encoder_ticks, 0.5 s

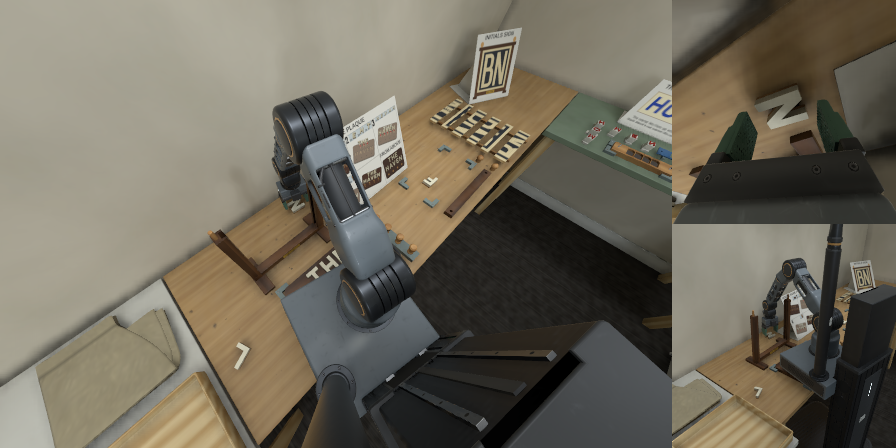R joints 0 45 103 1 33 4, 517 1 792, 0 1 -100, -9 -100 -1, 75. Torso joints 486. Base. Head -31 60. Camera -3 132 1497, 43 -26 -87, -52 -86 0
2048,2562,3215,2055,2418,2098,75,486,0,0,2048,1693,2731

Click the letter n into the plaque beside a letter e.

2046,2579,3211,2055,2403,2099,75,486,0,0,2048,1693,2731
